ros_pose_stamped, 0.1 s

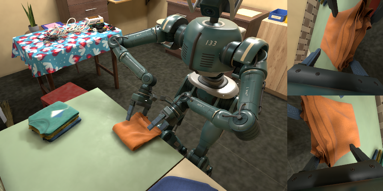R 443 -81 14, 63 20 -75, 77 -7 63, 90. L 434 39 26, 85 -17 -51, -53 -11 -84, 89. Base. Camera 907 508 738, -52 -59 -61, -75 66 -1
right_pose: {position: {x: 0.4432, y: -0.0812, z: 0.0138}, orientation: {x: 0.660, y: 0.662, z: 0.315, w: 0.163}}
right_gripper: {position: 0.0905}
left_pose: {position: {x: 0.4344, y: 0.0391, z: 0.0257}, orientation: {x: -0.619, y: 0.608, z: -0.418, w: 0.270}}
left_gripper: {position: 0.0892}
base: {forward: 0.0000, left: 0.0000, turn_left: 0.000}

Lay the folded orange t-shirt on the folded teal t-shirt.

right_pose: {position: {x: 0.4404, y: -0.0809, z: 0.0247}, orientation: {x: 0.658, y: 0.657, z: 0.323, w: 0.176}}
right_gripper: {position: 0.0875}
left_pose: {position: {x: 0.4339, y: 0.0393, z: 0.0340}, orientation: {x: -0.622, y: 0.613, z: -0.411, w: 0.263}}
left_gripper: {position: 0.0848}
base: {forward: 0.0002, left: 0.0000, turn_left: 0.000}
